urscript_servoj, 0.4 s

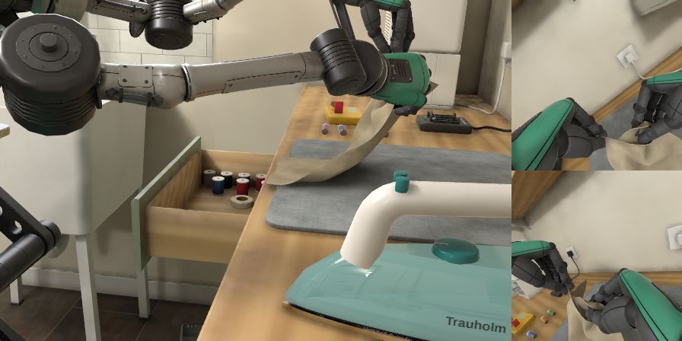R joints 74 -3 -52 41 -86 30 -167, 691 179 331, -6 88 -46, 97 17 19, 0, tips 18 38 125, 22 53 126, 3 52 125, -12 47 122, -27 49 109. L joints 75 41 -48 84 43 -68 30, 696 243 371, 28 0 -96, -96 2 -28, 0, tips 14 -41 125, 23 -50 126, 4 -49 126, -12 -47 122, -28 -49 109. Torso joints 245. Camera 607 -720 471, -13 94 -31, 99 15 3
servoj([1.2988, -0.0532, -0.9046, 0.7110, -1.5000, 0.5295, -2.9102]) # right
rq_move(255) # right
set_thumb([0.018, 0.038, 0.125]) # right
set_index([0.022, 0.053, 0.126]) # right
set_middle([0.003, 0.052, 0.125]) # right
set_ring([-0.012, 0.047, 0.122]) # right
set_little([-0.027, 0.049, 0.109]) # right
servoj([1.3086, 0.7236, -0.8320, 1.4684, 0.7468, -1.1790, 0.5240]) # left
rq_move(255) # left
set_thumb([0.014, -0.041, 0.125]) # left
set_index([0.023, -0.050, 0.126]) # left
set_middle([0.004, -0.049, 0.126]) # left
set_ring([-0.012, -0.047, 0.122]) # left
set_little([-0.028, -0.049, 0.109]) # left
set_torso([0.245])

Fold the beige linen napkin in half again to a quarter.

servoj([1.2927, -0.0482, -0.9020, 0.7215, -1.4968, 0.5331, -2.9242]) # right
set_thumb([0.017, 0.060, 0.116]) # right
set_index([0.019, 0.037, 0.121]) # right
set_middle([0.004, 0.046, 0.122]) # right
set_ring([-0.012, 0.047, 0.121]) # right
servoj([1.3060, 0.7287, -0.8297, 1.4763, 0.7485, -1.1814, 0.5258]) # left
set_thumb([0.017, -0.066, 0.116]) # left
set_index([0.020, -0.036, 0.120]) # left
set_middle([0.005, -0.041, 0.122]) # left
